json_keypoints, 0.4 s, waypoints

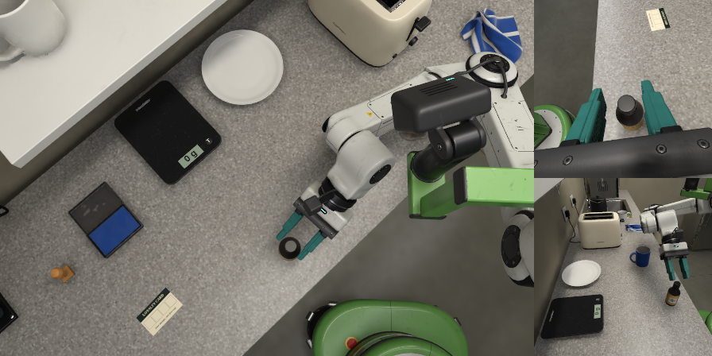R 345 380 151, -60 52 -61, 65 76 2, 44. Camera 260 415 1059, 23 2 -97, 4 -100 -2
{"arm": {"points": [416.9, 316.8, 223.8, 324.5, 355.2, 150.1, 366.1, 403.8, 151.1]}}

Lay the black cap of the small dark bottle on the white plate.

{"arm": {"points": [411.9, 321.7, 200.5, 317.6, 359.5, 128.1, 362.7, 410.4, 127.9]}}
